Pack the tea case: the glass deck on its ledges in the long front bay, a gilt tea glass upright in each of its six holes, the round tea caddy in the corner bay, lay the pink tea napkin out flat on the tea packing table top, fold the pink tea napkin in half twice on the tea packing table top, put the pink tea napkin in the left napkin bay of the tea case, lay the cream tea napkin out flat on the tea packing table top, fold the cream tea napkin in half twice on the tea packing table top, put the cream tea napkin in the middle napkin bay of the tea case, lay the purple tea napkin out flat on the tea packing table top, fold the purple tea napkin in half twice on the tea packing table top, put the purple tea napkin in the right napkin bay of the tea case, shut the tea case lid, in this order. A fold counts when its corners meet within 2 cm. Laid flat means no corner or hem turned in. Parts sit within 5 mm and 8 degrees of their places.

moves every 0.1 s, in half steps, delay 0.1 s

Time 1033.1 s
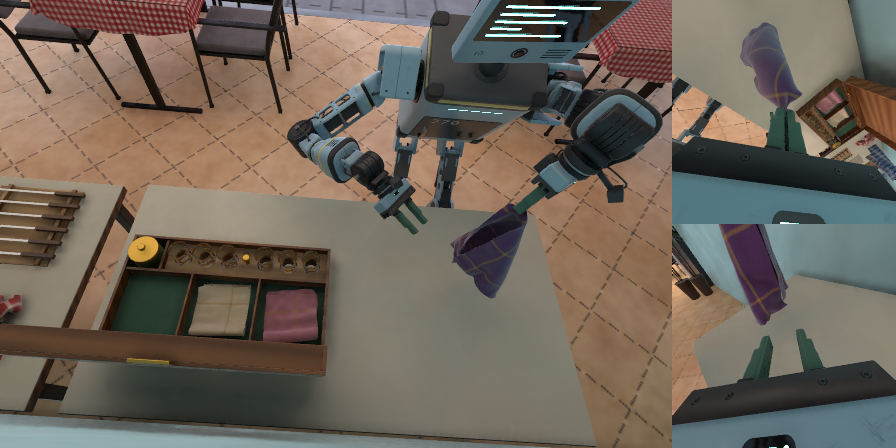C560 R573710369568537438432500426034e491721457 L609655350469594488425469442002e665642411

L500500500508472503500
L500500500508474503500
L500500500508476501500
L502500502508480501500
L500498502504486502500
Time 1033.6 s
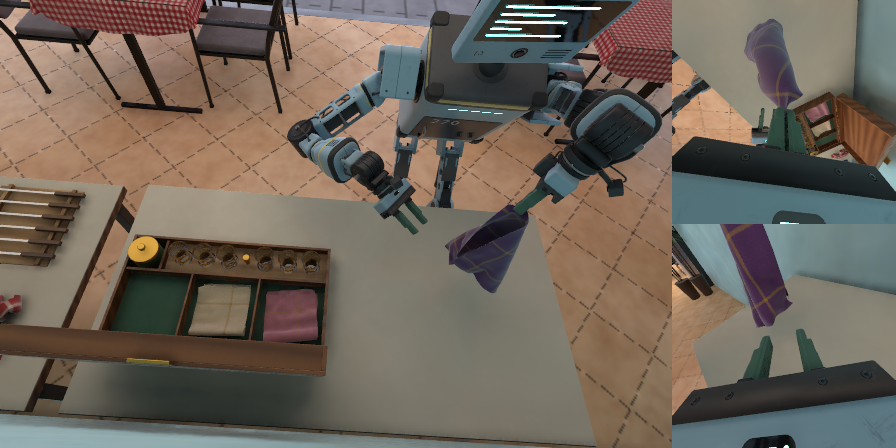C560 R573710369568537438432500426034e491721457 L609656350470595489442472424002e665642411

L500498500502490502500
hold
L500500500
hold
hold
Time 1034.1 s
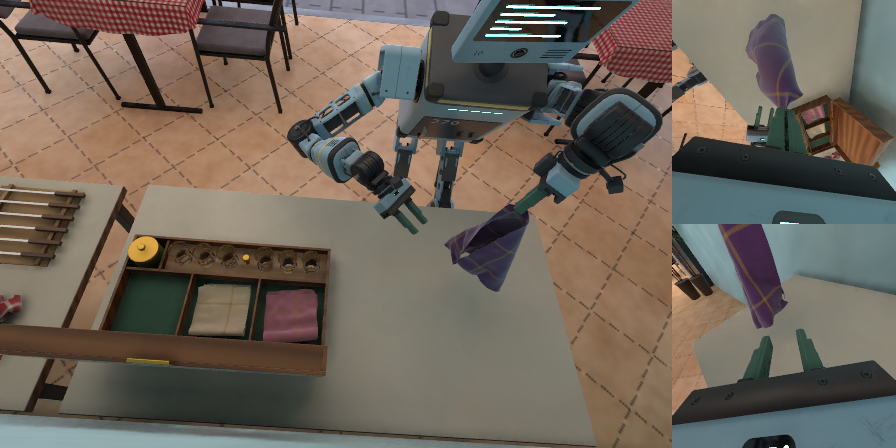C560 R573710369568537438432500426034e491721457 L609655350470595488445473421002e665642411

hold
hold
hold
hold
hold
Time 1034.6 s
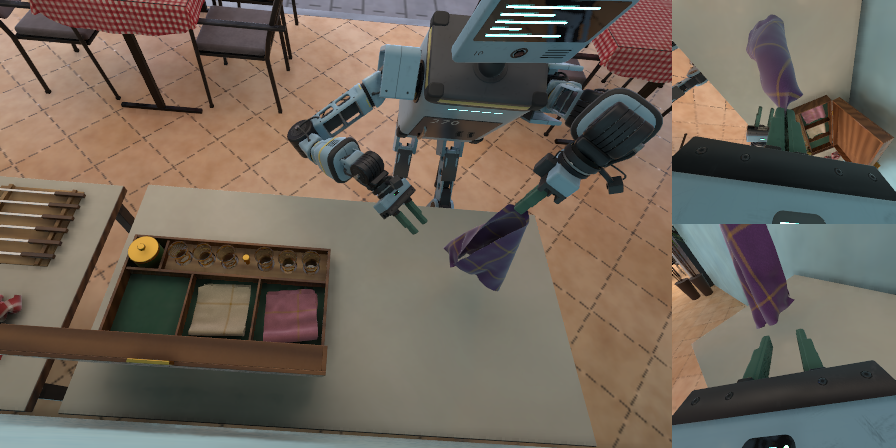C560 R573710369568537438432500426034e491721457 L609655350470595488445473421002e665642411

hold
hold
hold
hold
hold
hold
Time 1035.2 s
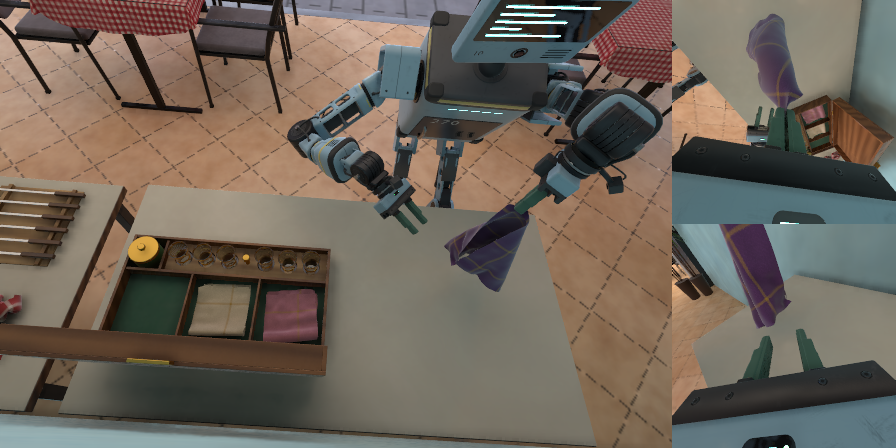C560 R573710369568537438432500426034e491721457 L609655350470595488445473421002e665642411

hold
hold
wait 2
R502500500 L502500500500498498500
R506500501 L504502502
R512502503500502500500 L508500501500496496500
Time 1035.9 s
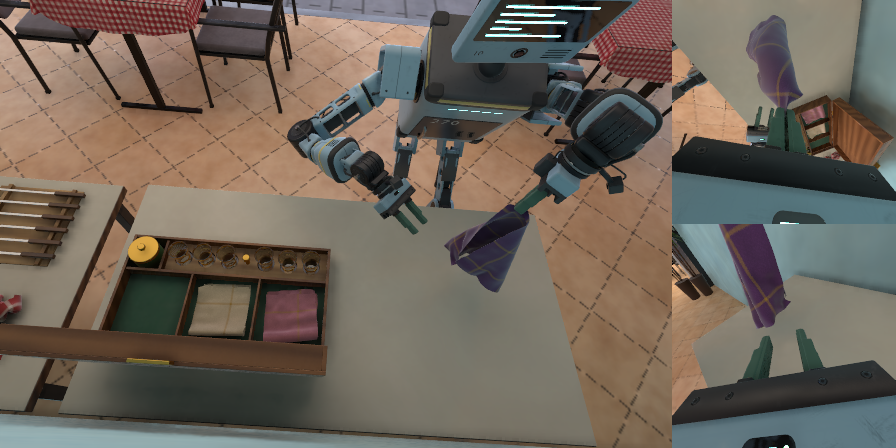C560 R574710369568538438432500426034e491721457 L609655350470595488446473421002e665642411

R516502505500504500500 L514500501499494492500
R521504506500504500500 L514500503499492490500
R523506508500504500500 L514502503499492490500
R527504508500506500500 L516502503499490490500e506488503
R527504508 L516502503499490490500
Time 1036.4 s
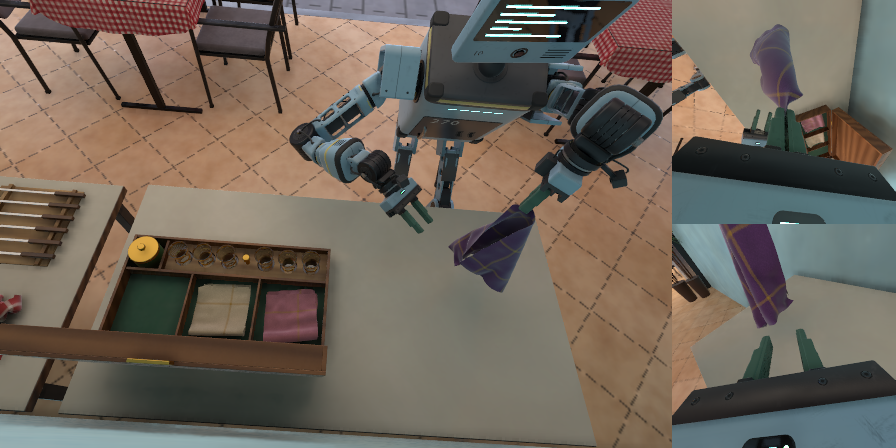C560 R578711370567537435430500428034e493724455 L613656351478596486448476418002e666641411

R525502508500504500500 L518500504499490490500
R523504506500506500500 L518500504499492490500
R525504506 L516500503499492490500
R525504508500504500500 L516500503499490488500
R525504508500506500500 L516500503499490488500
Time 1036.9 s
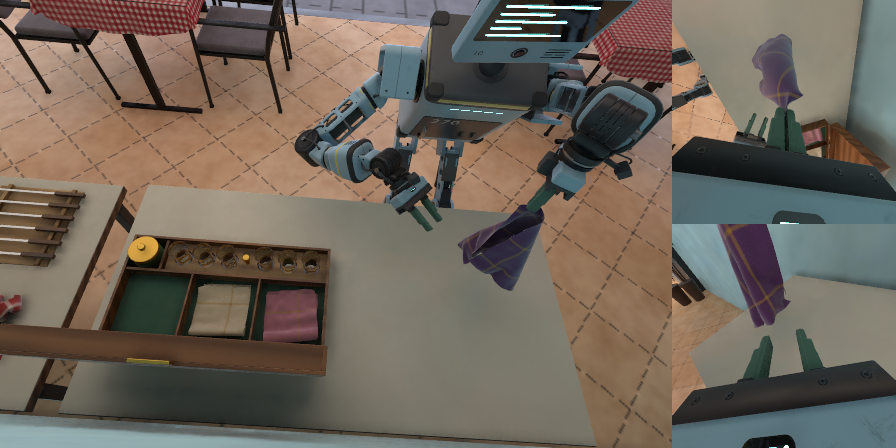C560 R586712372563537432427501432034e499729452 L618656352489598483454480413002e668638412

R525504508500506500500 L516500505499492490500
R525504506 L516500503499492490500
R525502508500504500500 L518500502499490490500
R523504508500506500500 L516500503499490488500
R525506506 L516500503499492488500
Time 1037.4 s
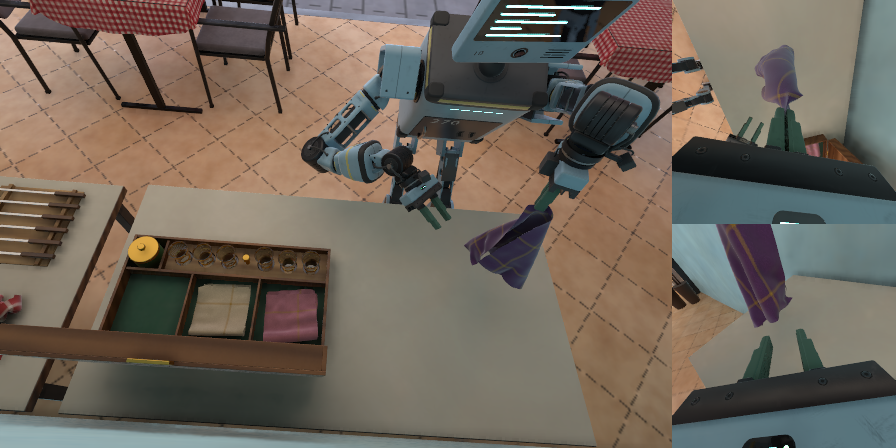C560 R593713375560537429424500436034e505733448 L623656353501598482460484410002e668637413

R527504506500504500500 L516500503499492490500
R525502506500506500500 L518500502497490490500
R525504506 L518500502497490490500
R523506506500504500500 L516502505499492490500
R521506506500506500500 L516502503499492490500
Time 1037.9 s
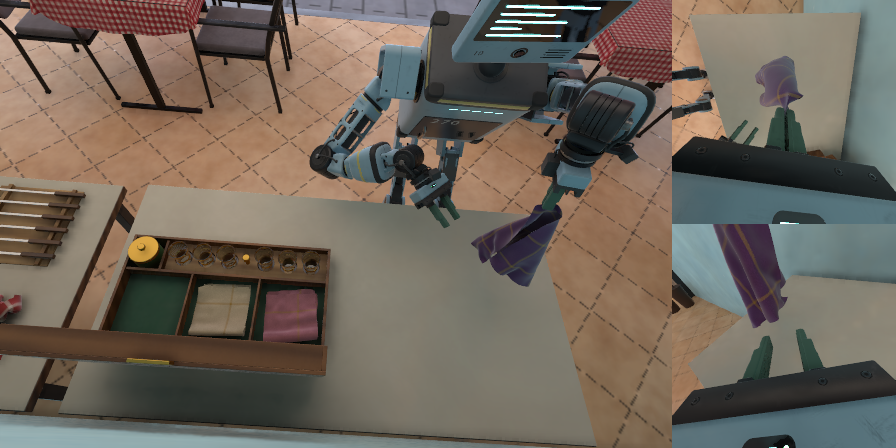C560 R599714376557537427421500439034e512738445 L627656354512597481466486407002e669637413

R523504508500506500500 L516502503499490488500
R525502508 L516500503499490488500
R525502506500504500500 L516502503499492490500
R523502506500506502500 L516502503499492492500
R521504506 L514500503499492492500
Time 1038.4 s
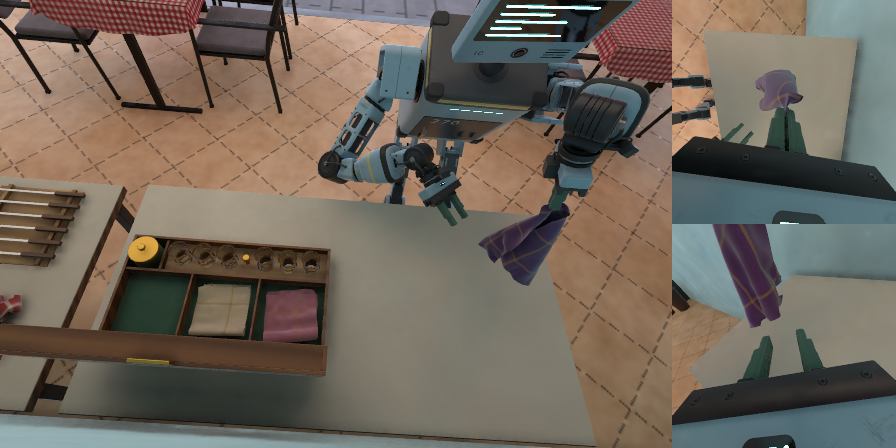C560 R606715378553537424418500443034e520741442 L632656355523596482473488404002e669636413

R512504505500502500500 L508500501499494494500e497492508
R506502501 L504500502e498492504
hold
R502500500 L500500500500500500500
L500500500
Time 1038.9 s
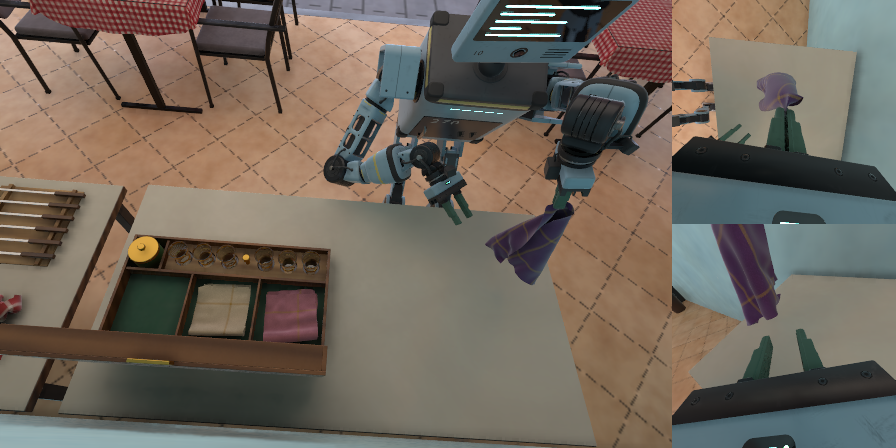C560 R608716379552538423417500444034e522742441 L633656355527595482476489404002e668635414

hold
hold
hold
hold
hold
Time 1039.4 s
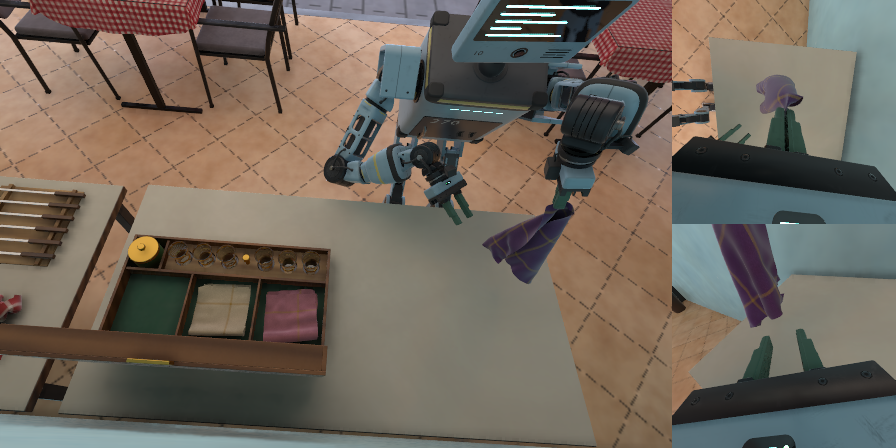C560 R608716379552538423417500444034e522742441 L633656355527595482476489404002e669635414

hold
hold
hold
hold
hold
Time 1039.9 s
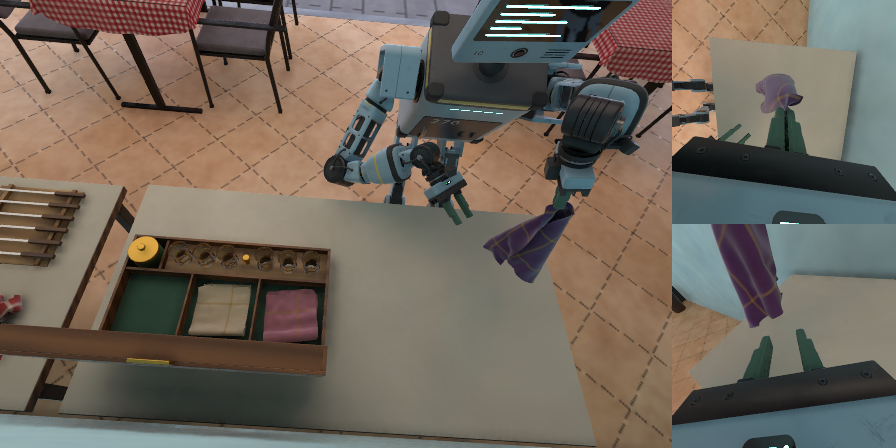C560 R608716379552538423417500444034e522742441 L633656355527595482476489404002e669635414

hold
hold
hold
L500500500500502500500
L498500500500506500500
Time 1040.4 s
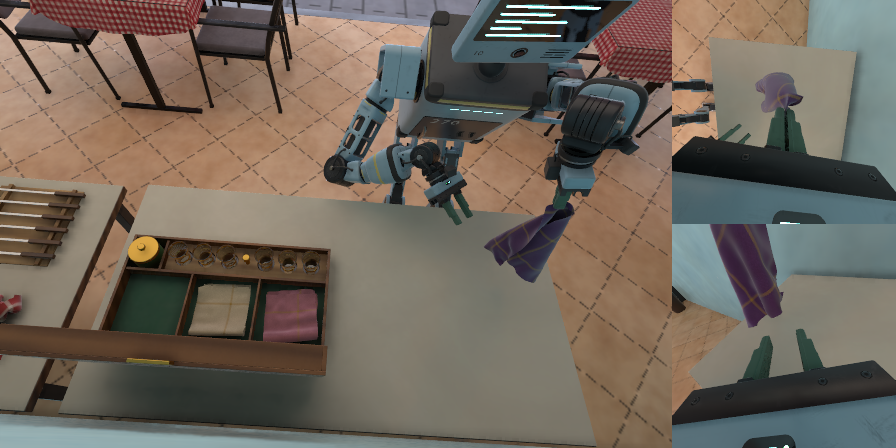C560 R608716379552538423417500444034e522742441 L633656355527595482476489404002e669635414

R498500500 L498500500500514500500
R496500500500498500503 L496500498500520500500
R496500500500496500500 L496500498500526500500
R496502498500496500496 L494500499500530500500
L494500499500530500500
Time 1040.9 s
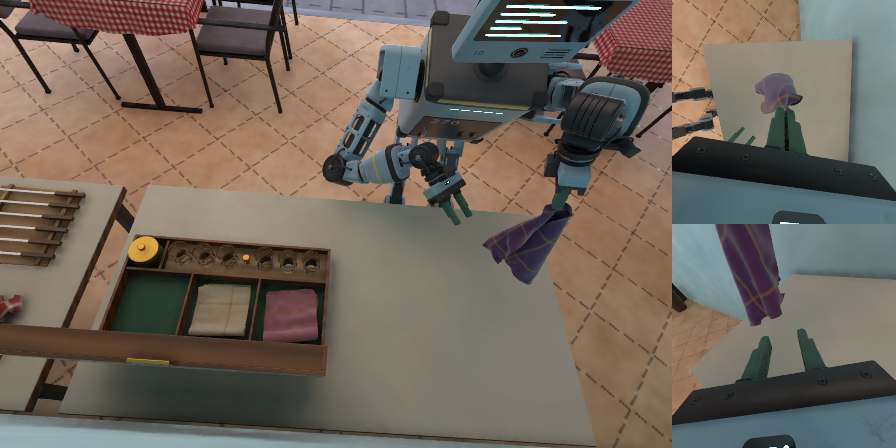C560 R608716379553538424418500443037e521742442 L633656355524595478461489409002e672635414

R498500500500498500500 L496500498500530500500
R496500500500496500500 L496502500500530500500
R496500500500496500500 L494502501500530500500
R496500500500496500500 L494500499500532500500e518496500
R498500498500496500503 L494500499500532500500
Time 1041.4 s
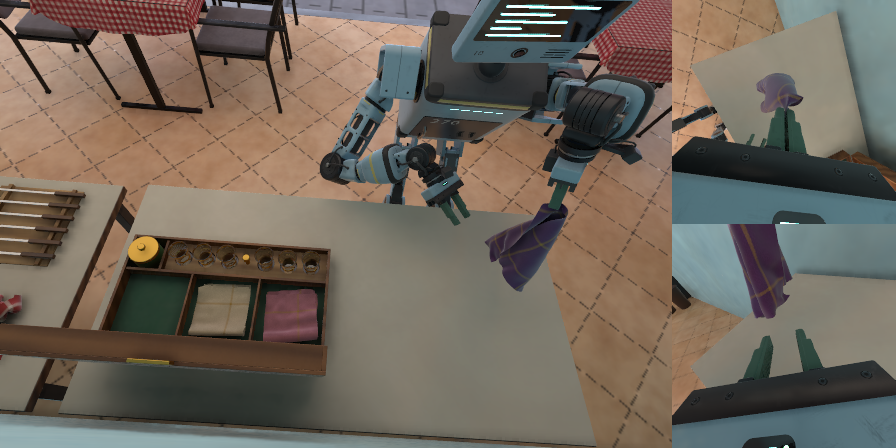C560 R607716379555538426420500440033e519741443 L631657354517594472437489424002e678635413

R498500498 L494500501500530500500
R496502500500498500495 L494502501500530500500
R496502500500496500500 L496500498500530500500
R496500500500496500500 L494500499502530500500
R496498498500496500500 L494500499502530500500
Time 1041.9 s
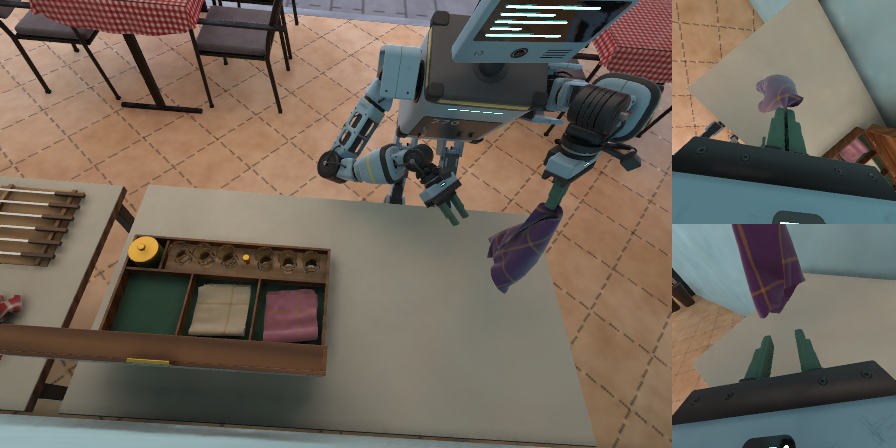C560 R606716379558538428422500438031e516740444 L630657354508594468417489445002e683635412

L496502498500530500500
R498500500500496500500 L496500498500530500500
R496500500500496500503 L494500499500530500500e514500501
L494500499500530500500
R498502500500498500495 L494500501500530500500
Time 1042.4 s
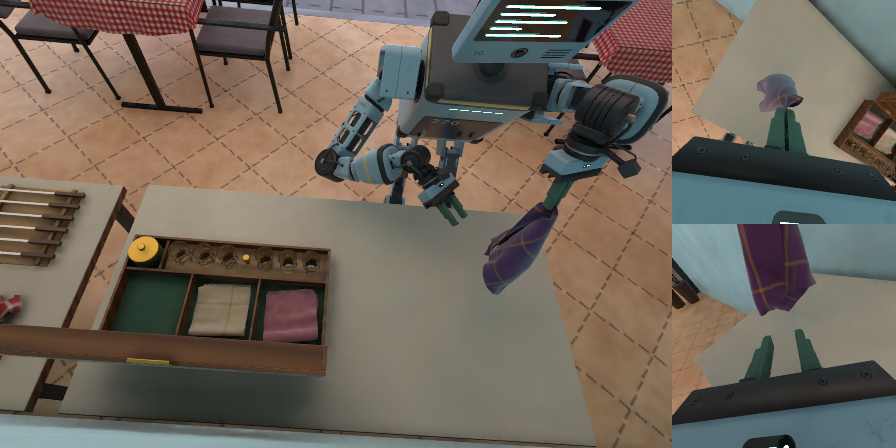C560 R605716379560538430424500435034e514739444 L628657353499595467405489472002e686636411

R498502500500496500500 L494502501500530502500
R496502500500496500500 L494502499500530502500
R496502500500496500500 L494500499500532500500
R496500500 L494500499500532500500
R496500500500496500500 L494500499500530500500
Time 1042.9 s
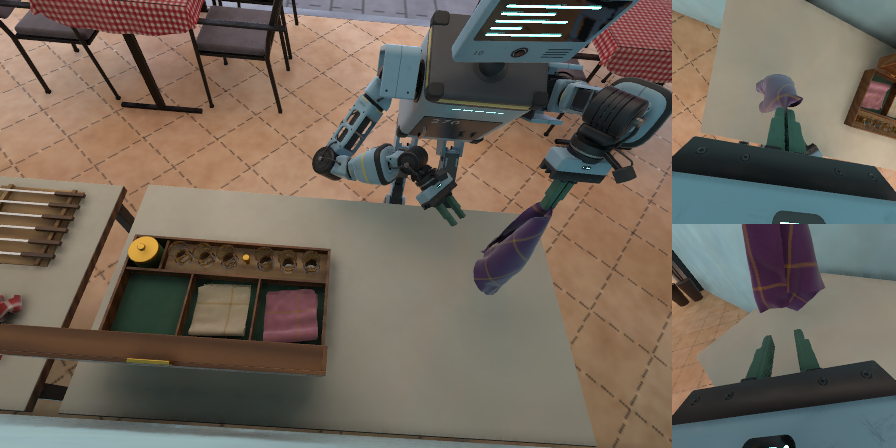C560 R604716379562538431426500433029e512738445 L626657353489595469401489501002e689639410

R496500500 L494500499500530500500
R496500498500496500503 L494500501500530500500
R498500500 L496500498500530500500
R496500500500498500495 L496500498500530500500
R496502500500496500500 L494502499500530500500e498502498
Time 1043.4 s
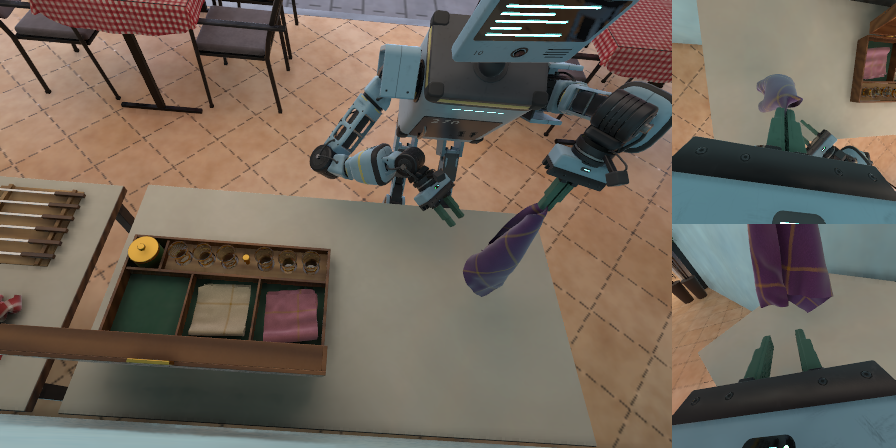C560 R603716379564538433428500431032e510736446 L624657353481595474405489529002e690641409

L492502499500530500500
R498500498500496500500 L494500501500530500500
R496500500 L494500501500532500500
R496500500500498500500 L496500498500530500500
R496502500500496500500 L496502498500530500500
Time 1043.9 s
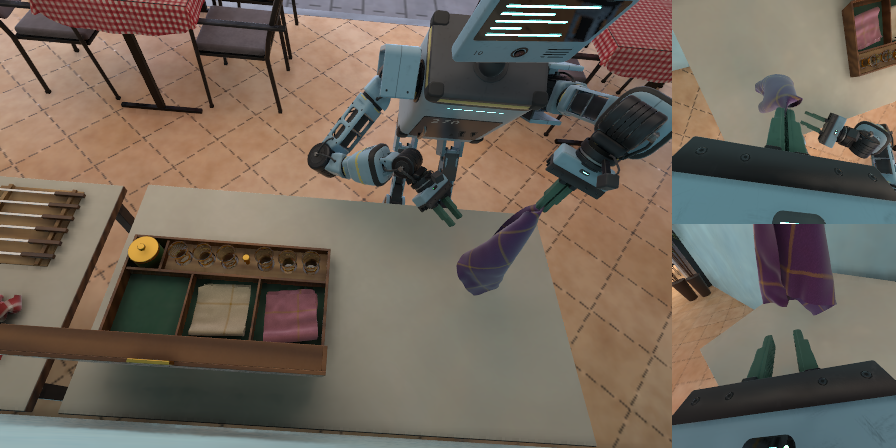C560 R602716379566538436430500428027e508735447 L623657353473595481419489558002e688643407

R496502498500496500503 L496500498500530500500
R496500498 L494500501500530500500
R496500500500496500500 L492502501500530500500
R496500500500496500495 L492502499500532500500
R496500498500496500500 L494500499500530500500
